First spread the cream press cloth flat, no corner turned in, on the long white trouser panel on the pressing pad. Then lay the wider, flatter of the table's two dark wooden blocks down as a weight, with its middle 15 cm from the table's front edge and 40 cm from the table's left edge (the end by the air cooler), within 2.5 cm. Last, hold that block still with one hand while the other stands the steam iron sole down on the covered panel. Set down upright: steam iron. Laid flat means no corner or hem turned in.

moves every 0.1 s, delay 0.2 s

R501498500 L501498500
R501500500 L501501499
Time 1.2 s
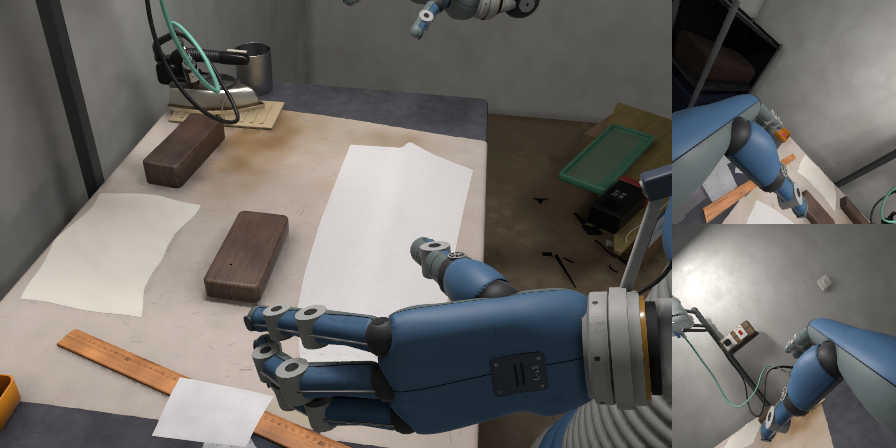C537 R524613586428518433432468565154t526483696i537667699m507668700r478668694e621516607 L504608368448534578582496556154t526517696i537333699m507332700r478331694e591491301

R501505500e497510499 L501506500e497509501
R501513499e497517499 L502513499e497517501
R502522499e497526499 L502521500e496525501
R502528500e496532499 L502528499e495532500
R501529500e496534499 L501529500e495533500
R501529500e496534499 L501529499e495533500
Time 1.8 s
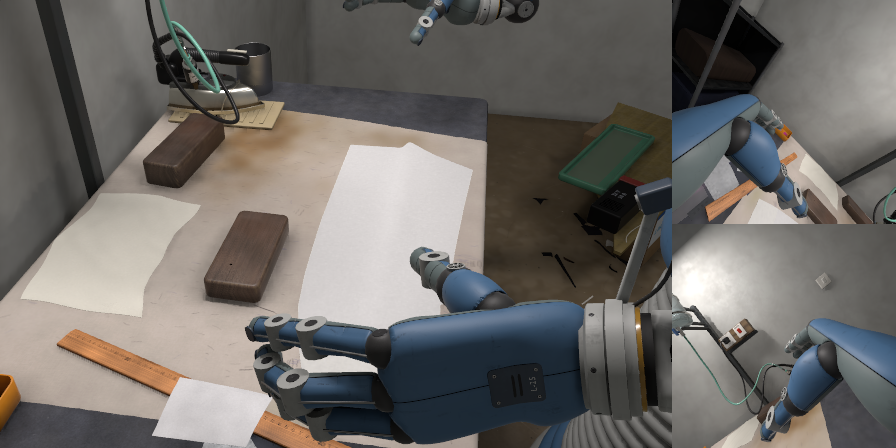C537 R524617586428518433431468565154t526483696i537667699m507668700r478668694e621520607 L504612368448535578582496556154t526517696i537333699m507332700r478331694e591495301

R501525499e497530499 L501525500e497529501
R502525500e497530499 L501526500e497529501
R501525500e498529499 L501525500e497528502
R501525500e497529499 L501525499e497528502
R501524500e497528499 L501524499e497527502
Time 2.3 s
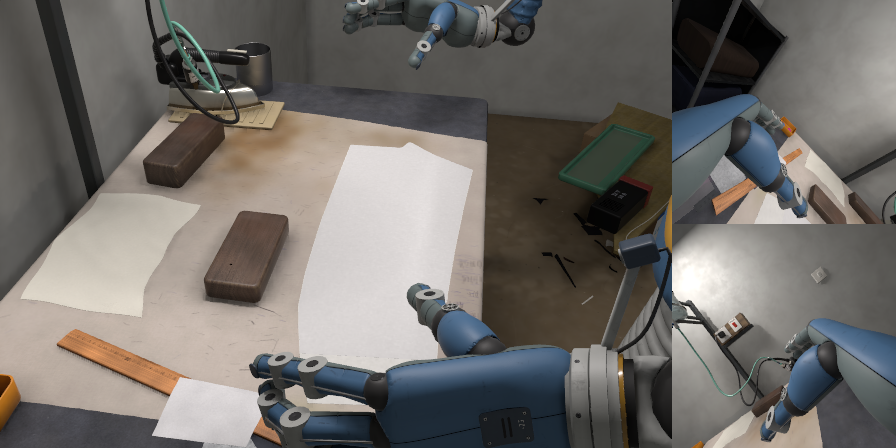C537 R524631586428518433431468565154t526483696i537667699m507668700r478668694e621535607 L504626368448534578582496556154t526517696i537333699m507332700r478331694e590510300

R501522500e497527498 L501523499e497526502
R501523500e497527499 L501523500e497526502
R501523499e497527499 L501523500e497526502
R501523499e498527499 L501522500e498525502
R501519500e499523498 L502519500e500522503
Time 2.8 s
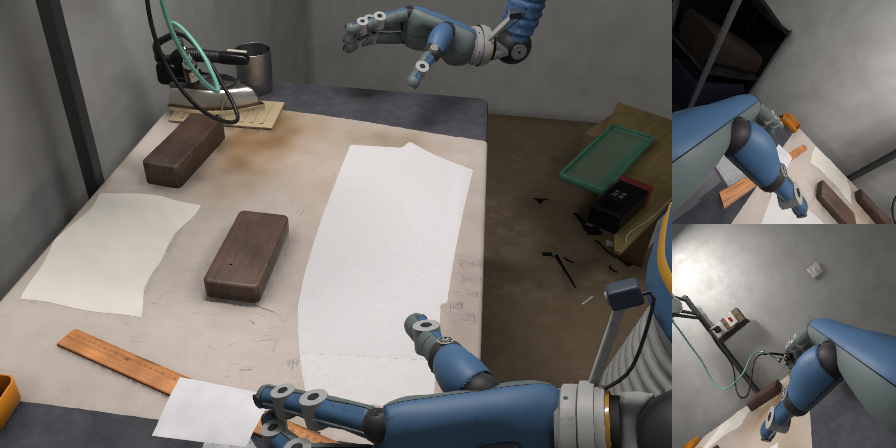C537 R524640586428518433431468565154t526483696i537667699m507668700r478668694e621544607 L504635367448534578582496556154t526517696i537333699m507332700r478331694e590519300

R501512500e499517498 L502512500e500515504
hold
hold
hold
L501500499
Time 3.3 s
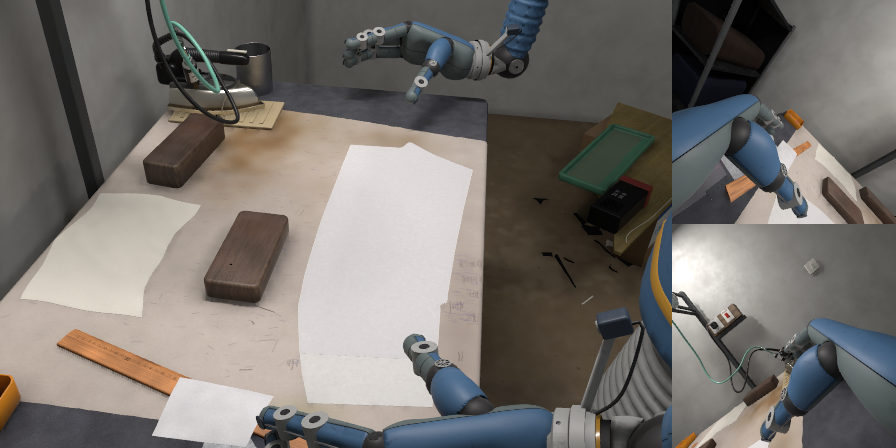C537 R524648586428517433432468566154t526483696i537667699m507668700r478668694e621551607 L504643368448534578582496557154t526517696i537333699m507332700r478331694e591526301

hold
hold
R497498494502500499500t500504501i500496501m500496500r500496500 L497499503498501500500t500496501i500504501m500504500r500504500
R492496486505499498500i500498501m500499500r500495500 L493498508495502500500i500502501m500501500r500505500
R483494471510498495500t500515504i500492503m500495501 L484497516491505501500t500485504i500508503m500505501
R475492458514498492500t500501500i500499500m500497500 L477496523486507501500t500499500i500501500m500502500
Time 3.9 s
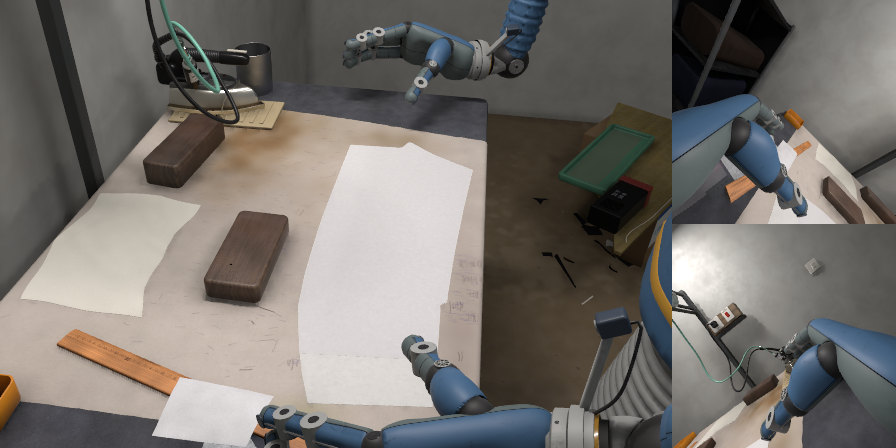C537 R523648585428519433431468565154t527485697i537664699m507666700r478666694e621551607 L503643368448535578583497556154t527515697i537336699m507334700r478334694e591526301

R468491446518497490500m500498500 L470495529482509501500m500502500
R464489440521497489500 L467495533480510501500
R463489437522496489500 L465495536479511501500
R463489436522496488500 L465494538478511501500
R463490435522496488500e466454418 L465494538477511501500e476476575
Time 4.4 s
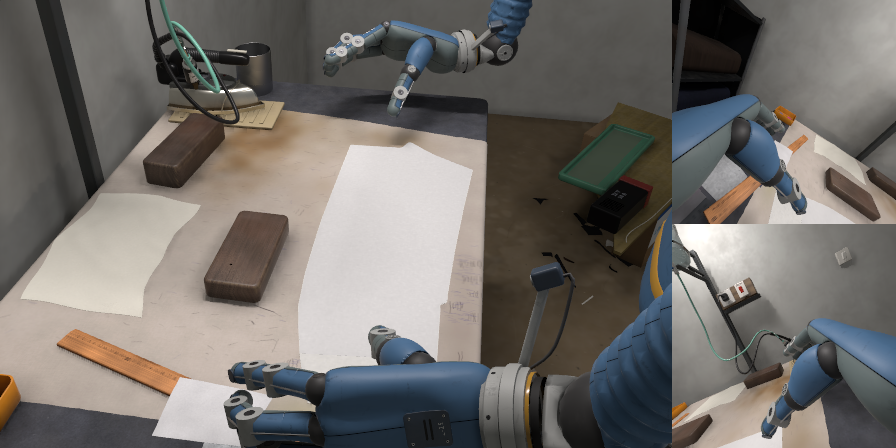C537 R511647566434542438425463555147t527487697i537656702m507663700r478664694e612537594 L492643378457551574589509545147t527513697i537344702m507337700r478336694e583519315

R462490435522496488500e469457409 L465494539477511501500e478479578
R462490435523496489500t500499500 L465495539477510502500
R461490434523496489500 L465495540478510502500t500501500
R461490434523497489500 L465495540478510502500
R461490434523497489500e488481390 L465494540478510502500
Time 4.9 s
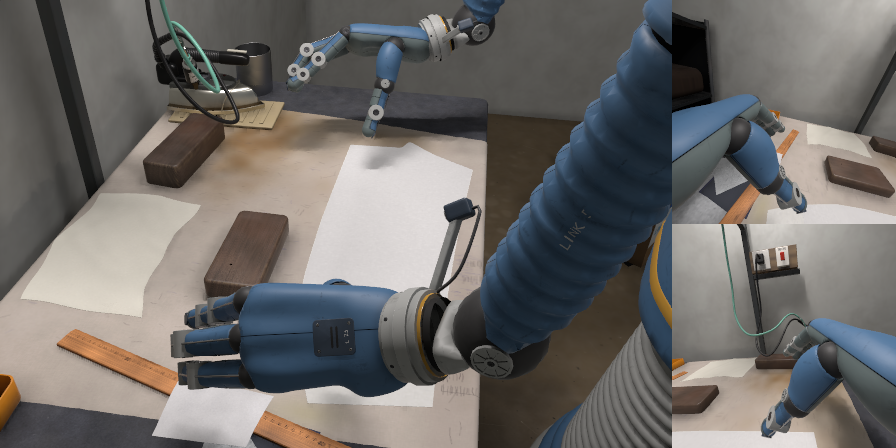C537 R496645540447569452416462538147t526487697i537656702m507663700r478664694e599517561 L477643394469572562595520524146t527513697i537344702m507337700r478336694e575509343

R461490434523497489500e492489388 L465494540478510503500
R461490433523497490500e496498397 L465494540478511503500
R461491434522497490500e498507403 L466495541478511503500
R461492435521497490500e498516411 L466496541477510503500
R460497444518497491500e493525429 L466496541478510503500
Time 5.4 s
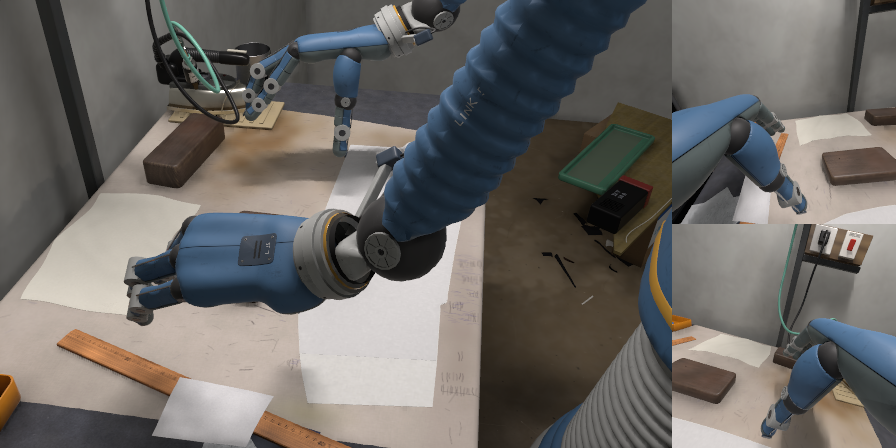C537 R478644511465591478407469520147t527487698i537656702m507663700r478664694e597508511 L461644410478589539597525498147t527513698i537344702m507337700r478336694e571506373

R459501454515497492500e486532454 L466497541479510503500
R459510470509498493500e476538485 L466502538482509502500
R458516483504498494500 L466507535485507500500
R457521494501499495500 L466516528489505497500
R456523499499499495500 L465521523493503495500
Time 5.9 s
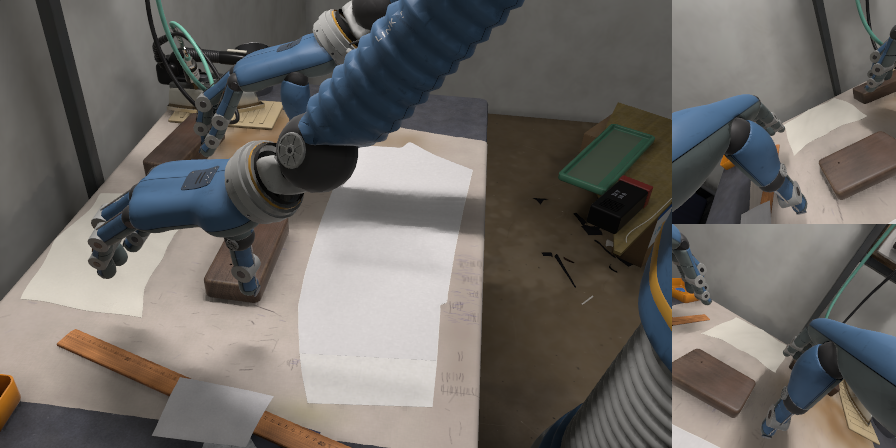C537 R464646495480598495402481512147t527487698i537656702m507663700r478664694e594515494 L448645423482597517595522478147t527513698i537344702m507337700r478336694e568510388

R456524501498500495500 L465525517496501494500
R456523502497500495500 L464526513498500494500
R459521504497500496500 L467524511499500494500
R463519505498500497500 L470522509500500495500
R471515506498500498500 L477518507501500496500
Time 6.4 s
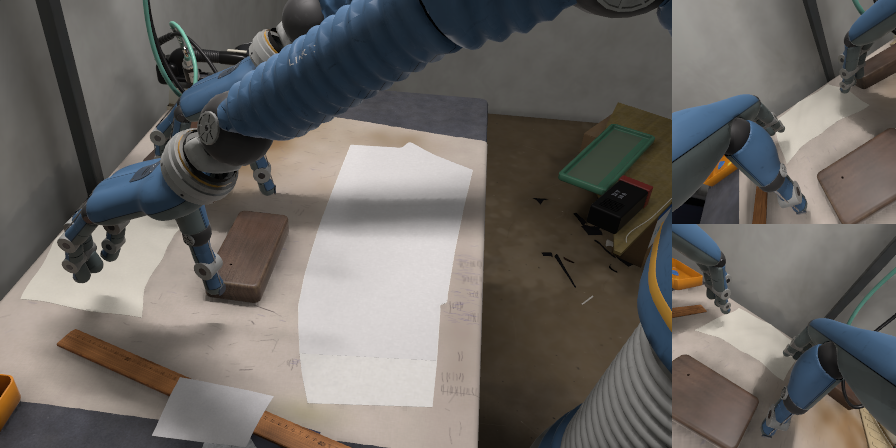C537 R446657492494600495401495510147t527487698i537656702m507663700r478664694e580534508 L434656433494600506596507472147t527513698i537344702m507337700r478336694e554530376

R479511505 L484513504501500498500
R488506506 L492507502
R496502506499501502500
R500499505
L502498500
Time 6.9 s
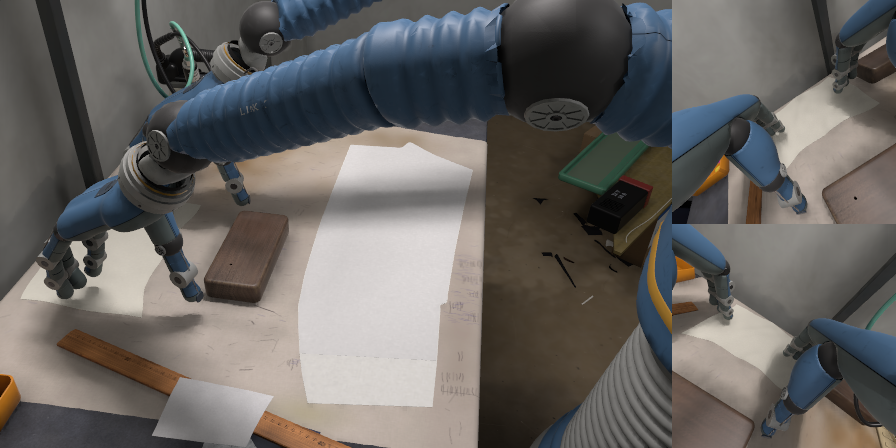C537 R436663492499600493401500510147t527487698i537656702m507663700r478664694e572558514 L426663435502600505596500472147t527513698i537344702m507337700r478336694e546551374

hold
hold
R502502501 L501501501
R503506500 L502505501
R503511500 L502511501
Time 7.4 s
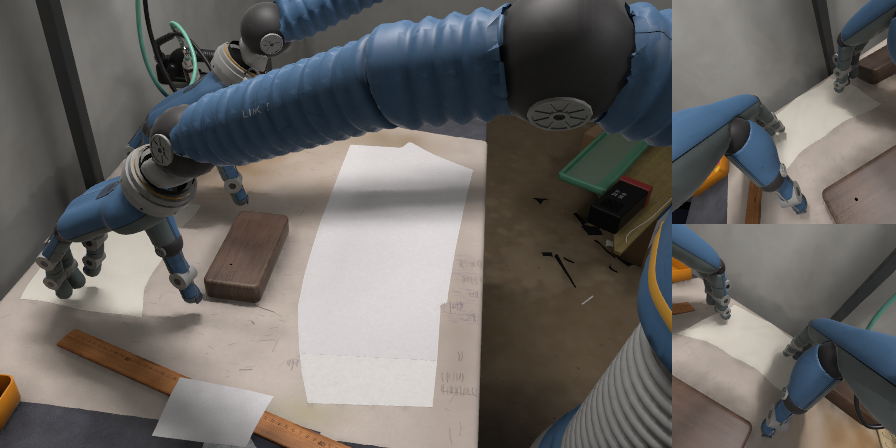C537 R435663493498600493401499511147t527487698i537656702m507663700r478664694e572558515 L426663435500600506596501472147t527513698i537344702m507337700r478336694e546551374

R503515500 L502515501
R503514500 L502515501
R504512500 L503512501
R504508500 L503507501
R504505500
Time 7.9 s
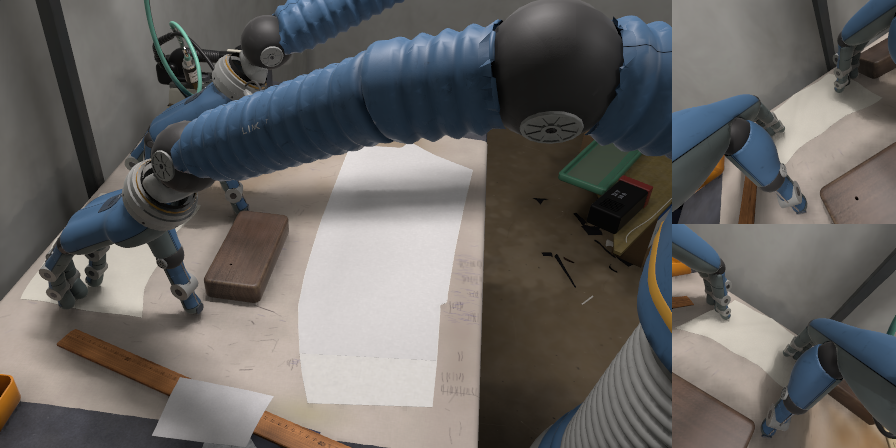C537 R435669493499600493401499511147t527487698i537656702m507663700r478664694e572562514 L425669435501600506596501472147t527513698i537344702m507337700r478336694e546554375

L503503501
hold
hold
hold
R504502500t500505500i500502498m500494500r500494500 Lt500492501i500498498m500506500r500506500
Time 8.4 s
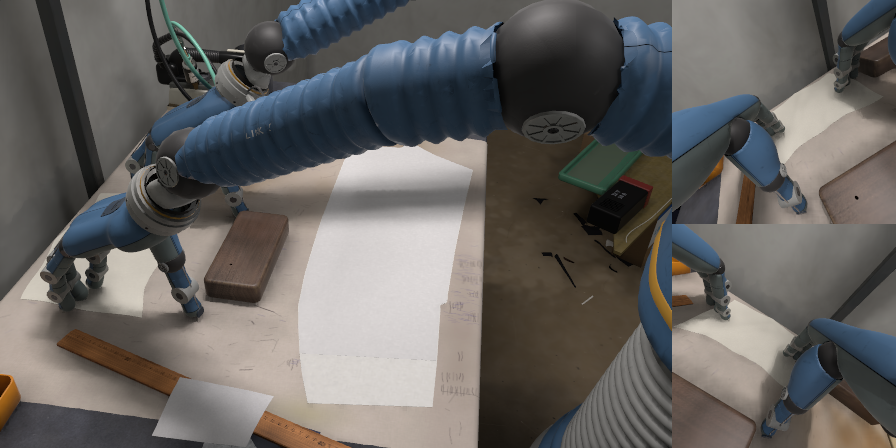C537 R435669493496600493401497511147t527487698i537656702m507662699r478664694e572562514 L425670435499600506596503472147t527513698i537344702m507337699r478336694e545555375

R504501500t500512500i500496498m500488500r500488500 L503501501t500486500i500504498m500512500r500512500
Rt500513500m500487500r500488500 L504500501t500487500i500503498m500512500r500512500
R506500500t500512500i500498497m500487500r500488500 Lt500488500m500513501r500512500
R506500500t500513500i500493499m500487501r500488500 L504500501t500486501i500507499m500513501r500512500
R506499501t500514500i500489500m500487501r500488500 L504499501t500486500i500510499m500513500r500512500
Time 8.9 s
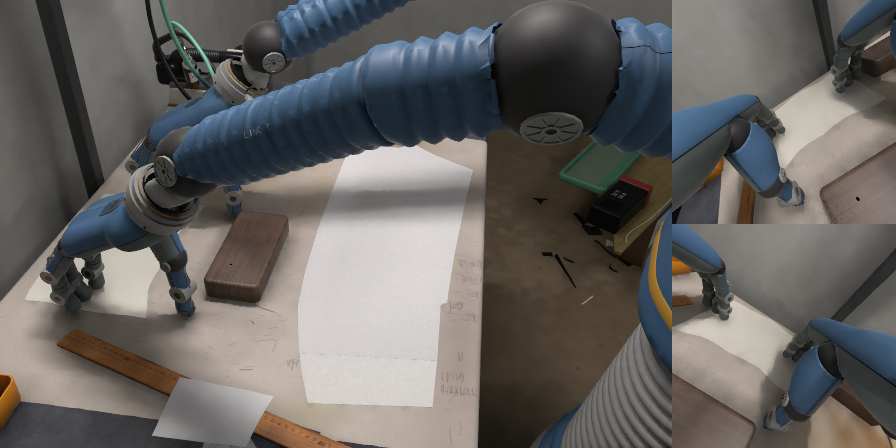C537 R435669493497600493401498511128t527498698i537651700m507653699r478651694e572563514 L425670435499600506596502472128t527501698i537349700m507346699r478349694e545555375

Rt500513500i500488500m500488500r500488500 Lt500488500i500510500m499512500r500512500
Rt500511500i500489500m500488500r500488500 Lt500490500i500512500m499512500r500512500
Rt500511500i500488500m499488500r500488500 Lt500490500i500512500m500512500r500512500
Rt500510500i500488500m499488500r500488500 Lt500490500i500511500m500512500r500512500
R504500500t500509500i500488500m499488500r500495500 Lt500490500i500512500m500512500r500505500
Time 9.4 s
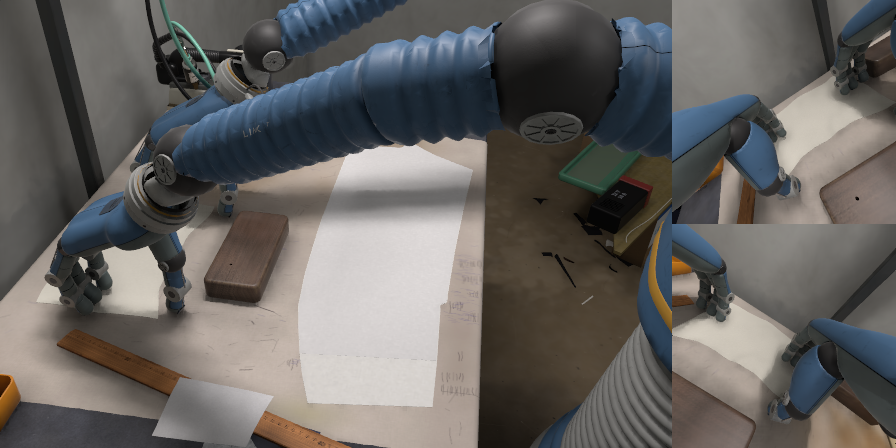C537 R435669493497600493401498510093t527517698i537635700m508636699r478631694e572562514 L425669435500600506596502472094t527485698i537364700m507364700r478369694e545555375

Rt500508500i500490500m500488500r500495500 Lt500491500i500511500m500512500r500505500
Rt500510499i500494499m500497499r500499500 Lt500492500i500505500m500505500r500503500
Rt500499500i500497500m500498500r500497500 Lt500497500i500503500m500504500
Rt500501500i500497500m500499500r500495500 Lt500497500
R504499501500500500500t501512498i500491499m500494500 Lt500496500i500503500r500505500
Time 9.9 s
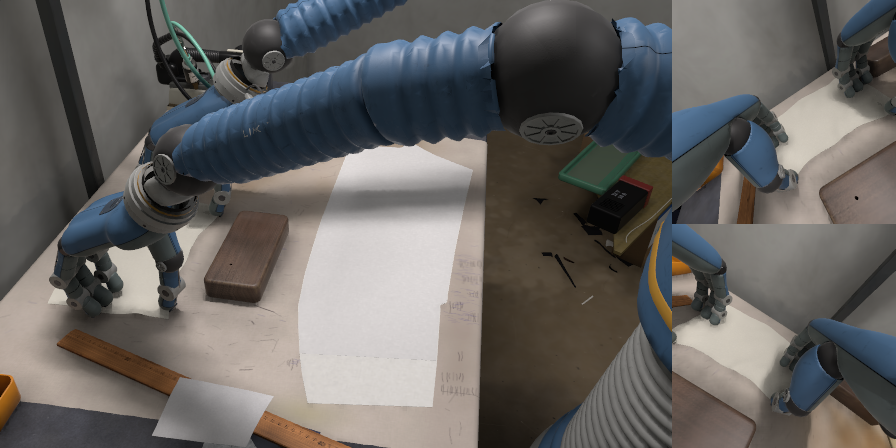C537 R435669493498600493401498510063t527532697i537619699m507623699r478621694e572562514 L425669435500600506596502472067t527472698i537379700m508378699r478379694e545555375

Rt501521497i500488498m500492499r500496500 Lt501484498i500510499m500505499r500506500
Rt501516498r500496500 Lt502475495i500515497m500508498r500505500
Rt500505500i500495500m500494500r500494500 Lt501482497i500511498m500508499r500504500
Rt499497501i500499501r500494500 Lt500496500i500504500r500506500
Rt499494502m500496501r500494500 Lt499505502i500499501m499504501r500506500
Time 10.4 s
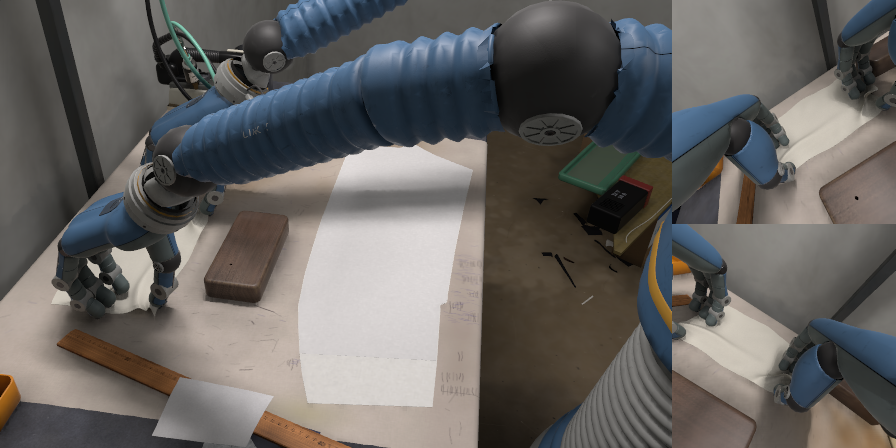C537 R435669493497600493401498510037t528548695i536607698m507616698r478614694e572562514 L425670435500600506596502472037t528452695i536393698m508385698r478386694e545555375

Rr500495500 Lt499506502r500506500
Rt499490502i501507501m500502501r500506500 Lt499505501i500500501m500503501r500504500
Rt500487501i501512501m499508501r500512500 Lt499504501r500503500
Rm499509501 Lr500502500
Rt500492500i500505500m499509501 Lm500502500r500502500
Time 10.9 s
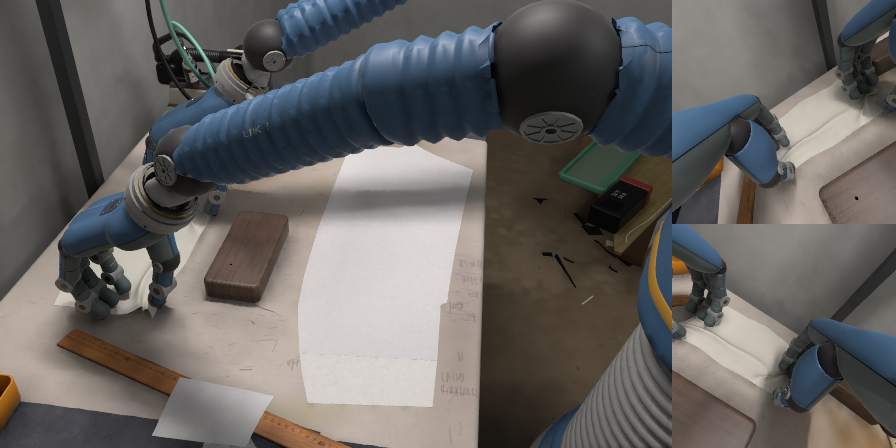C537 R435669493498600493401498510051t526537698i537613700m507614699r478614694e572562514 L425669435500600506596502472039t527457697i536394699m508390699r478395694e546555375

Rt500495500 Lr500502500
Rm500505501 Lt500501500
Rt500501500
Rt500506500i500495500m500497500r500495500 Lt500499500i501501500m499502500
R503501500m500496500 L503501501t500496500i500503500m499503500
R503502500t500505500i500495500m500496500r500495500 L503502501
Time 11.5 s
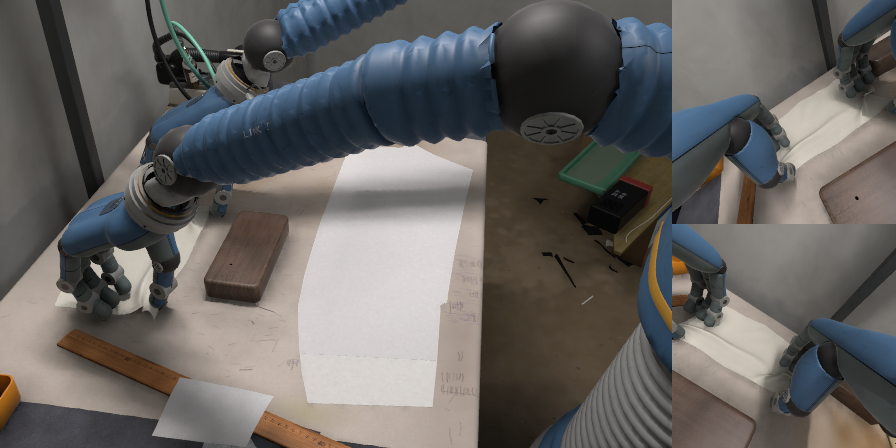C537 R435669493498600493401498510065t526529698i537618700m507620699r478619694e572562514 L425669435500600506596502472040t527458697i536394699m508391699r478397694e545555375

Rt500504500i500495500m500496500r500495500 Lt500495500i500503500m500503500r500501500
Rt500504500m500496500r500495500 Lt500496499i500503499r500502500
Rt500505500i500495500m500496500r500495500 Lt500496499m500503499r500503500
Rt500505500i500495500m500496500r500495500 Li500502500m500503500
Rt500506500i500495500m500496500r500495500 Lt500498500
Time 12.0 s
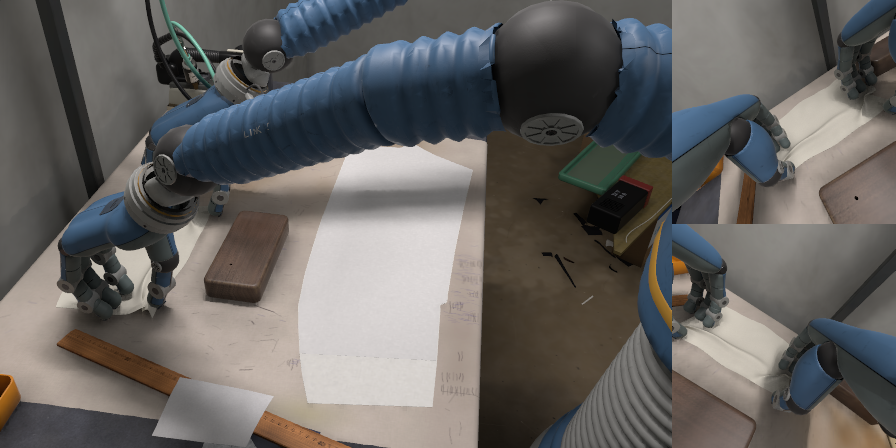C537 R435669493498600493401499510053t526534698i537610700m507615699r478611694e572562514 L425669435500600506596502472032t527454697i537398699m507394699r478398694e545555375

Rt500506500i500495500m500496501r500495500 L504501500
R503503501t500506499i500495500m500496500r500495500 Lt500498500i500501500m500502500r500501500
Rt500506499i500495500m500496500r500495500 Lt500498500i500502500m500503500r500502500
Rt500505500i500495500m500495500r500495500
Ri500495500r500495500 Lt500498500m500503500r500502500
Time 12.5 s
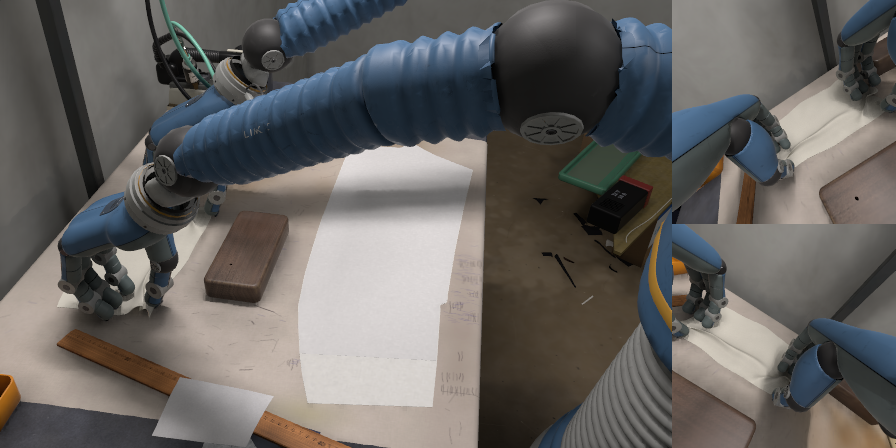C537 R435669493498600493401499510040t527541698i537602700m508610699r478603694e572563514 L425669435499600506596502472027t527450697i537400699m507396699r478400694e545555375

Rt500504500i500495500m499496500r500495500 Lt500498500i500501500
Rt500506500i500495500m499496500r500495500 Li500502500m500502500
Ri500495500m500496500r500495500 Lt500498500m500502500r500501500
Rt500506500i500495500m500496501r500495500 Lm500502500r500502500
Rt499507499i500495500m500496500r500495500 Lt500497499i500501499m500502500
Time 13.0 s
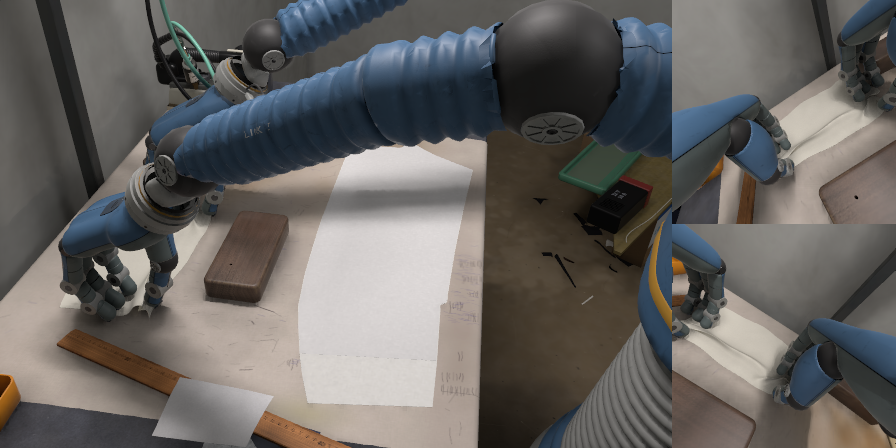C537 R435669493498600493401499510029t527545698i537594700m507605699r478595694e572563514 L425669435500600506596502472022t527449697i537402699m507399699r478403694e545555375

Rt499507499i500495500m500495500r500495500 Lm500502500
Rt500506500i500494500m500499500r500495500 Li500501500m500502500r500501500
Rt500505500i500494500m500501500r500495500
Rt500505500i500493500r500495500
Rt500506499r500496500
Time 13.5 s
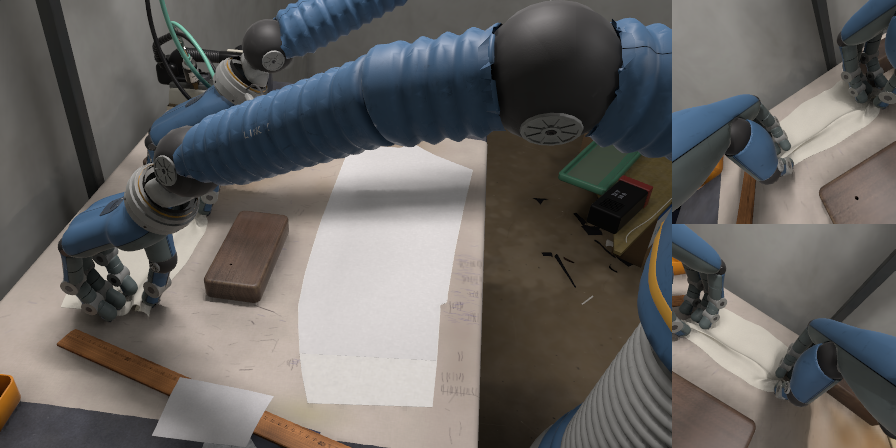C537 R435669493497600493401498510014t527553698i537587700m507600699r478587694e572563514 L425670435500600506596502472017t527446696i537404698m507401698r478405693e545555375

Rt500507500 L503501501
hold
Rt499506499
R503503500t499508499
Rt499508499
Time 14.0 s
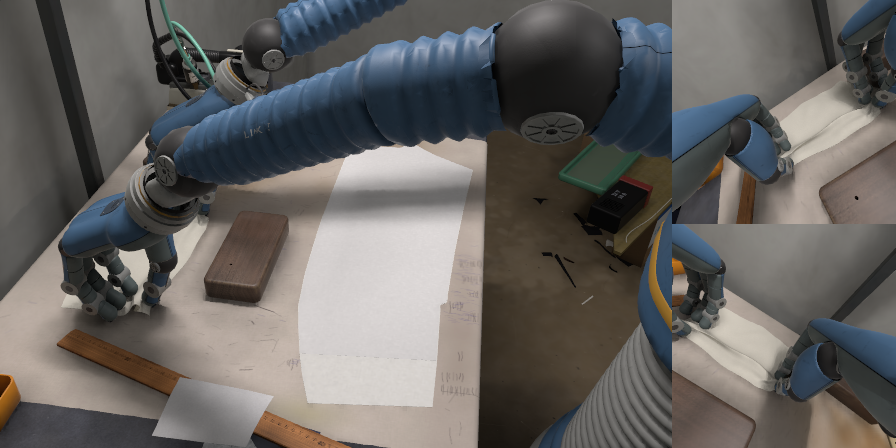C537 R435669493498600492401499511007t527558699i537582701m507601699r478581694e572563514 L425670435500600506596502472017t527446696i537405699m507401698r478405693e545555375

Rt500508499
Rt500506498i500496498r500504500
Rt500509497i499494498m500499500
Rt501511497i499493498m500498500
hold
